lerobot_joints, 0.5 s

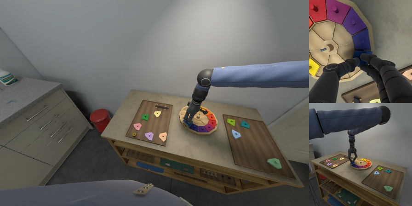R joints 100 26 -112 114 -70 1 21, 662 -57 70, 0 1 -100, -91 42 0, 0, tips 0 -13 176, 15 9 178, -15 9 178. Torso joints 709. Base. Camera 134 23 708, 66 25 -70, 35 -94 -1
{"j1.pos": 100.5, "j2.pos": 26.3, "j3.pos": -112.4, "j4.pos": 113.6, "j5.pos": -69.7, "j6.pos": 1.5, "j7.pos": 20.9, "grip.pos": 0, "thumb_x.pos": 0.0, "thumb_y.pos": -12.8, "thumb_z.pos": 176.3, "index_x.pos": 15.2, "index_y.pos": 8.7, "index_z.pos": 178.1, "middle_x.pos": -15.2, "middle_y.pos": 8.8, "middle_z.pos": 177.6, "t1.pos": 709.1, "forward.pos": 0.0, "left.pos": 0.0, "turn_left.pos": 0.0}

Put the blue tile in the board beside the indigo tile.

{"j1.pos": 99.8, "j2.pos": 25.9, "j3.pos": -112.8, "j4.pos": 113.1, "j5.pos": -69.7, "j6.pos": 0.8, "j7.pos": 20.7, "grip.pos": 0, "thumb_x.pos": 0.0, "thumb_y.pos": -9.4, "thumb_z.pos": 175.1, "index_x.pos": 15.2, "index_y.pos": 5.8, "index_z.pos": 177.1, "middle_x.pos": -15.2, "middle_y.pos": 6.6, "middle_z.pos": 176.8, "t1.pos": 709.2, "forward.pos": 0.0, "left.pos": -0.1, "turn_left.pos": 0.0}
